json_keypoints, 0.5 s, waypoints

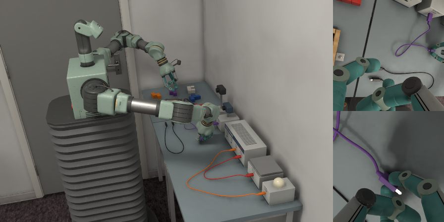R 546 -51 22, -6 46 -88, 11 -88 -47, 18, tips 0 28 103, 10 3 147, -11 4 147. L 480 238 205, 35 -31 -88, 66 -59 47, 31, tips 0 -28 102, 18 -11 147, -18 -10 147. Base. Camera 123 -1620 1033, 14 88 -46, 98 -19 -7
{"right": {"points": [553.4, -106.4, 127.6, 544.5, -34.2, 30.3, 548.4, -67.2, 12.7], "thumb": [0.0, 28.4, 102.8], "index": [9.9, 3.4, 146.7], "middle": [-10.9, 3.6, 146.8]}, "left": {"points": [438.0, 275.5, 311.0, 496.5, 222.9, 216.9, 463.0, 253.0, 193.1], "thumb": [0.0, -28.3, 102.0], "index": [18.3, -10.6, 146.6], "middle": [-18.3, -10.3, 146.8]}, "base": [0.0, 0.0, 0.000]}

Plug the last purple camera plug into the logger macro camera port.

{"right": {"points": [554.3, -105.6, 127.1, 546.1, -39.9, 26.4, 548.5, -59.7, 15.8], "thumb": [0.0, 27.4, 100.8], "index": [1.9, 2.4, 142.7], "middle": [-3.0, 3.4, 143.9]}, "left": {"points": [437.9, 275.1, 311.1, 496.1, 222.1, 217.0, 462.7, 252.6, 193.0], "thumb": [0.0, -28.2, 101.5], "index": [18.1, -10.5, 146.5], "middle": [-19.0, -10.6, 146.6]}, "base": [0.2, -0.1, 0.001]}
